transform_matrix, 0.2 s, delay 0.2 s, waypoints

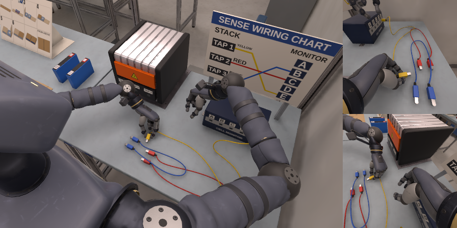R 534 -95 1005, -43 15 -89, 63 76 -17, 13, tips 15 27 124, 15 66 125, 7 43 74, -10 41 66, -21 39 60. L 437 44 865, -52 -20 -83, -36 93 0, 2, tips 15 -33 124, 16 -57 125, 6 -44 71, -10 -40 62, -21 -39 56. Base. Camera 35 -267 1692, 53 27 -80, 46 -89 1
right matrix: -0.647 0.632 -0.426 0.534 0.636 0.756 0.155 -0.095 0.420 -0.171 -0.892 1.005; gripper: 0.013; thumb: 0.015 0.027 0.124; index: 0.015 0.066 0.125; middle: 0.007 0.043 0.074; ring: -0.010 0.041 0.066; little: -0.021 0.039 0.060
left matrix: -0.773 -0.365 -0.519 0.437 -0.302 0.931 -0.204 0.044 0.558 -0.001 -0.830 0.865; gripper: 0.002; thumb: 0.015 -0.033 0.124; index: 0.016 -0.057 0.125; middle: 0.006 -0.044 0.071; ring: -0.010 -0.040 0.062; little: -0.021 -0.039 0.056
base: 0.000 0.000 0.000

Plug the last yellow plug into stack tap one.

right matrix: -0.652 0.629 -0.424 0.534 0.634 0.759 0.150 -0.095 0.416 -0.171 -0.893 1.005; thumb: 0.015 0.028 0.124; middle: 0.007 0.044 0.073; ring: -0.010 0.041 0.065
left matrix: -0.773 -0.365 -0.519 0.438 -0.302 0.931 -0.204 0.044 0.558 -0.001 -0.830 0.865; gripper: 0.000; thumb: 0.016 -0.046 0.119; index: 0.018 -0.044 0.120; middle: 0.006 -0.044 0.068; ring: -0.010 -0.040 0.060; little: -0.020 -0.039 0.054
base: 0.000 0.000 0.001
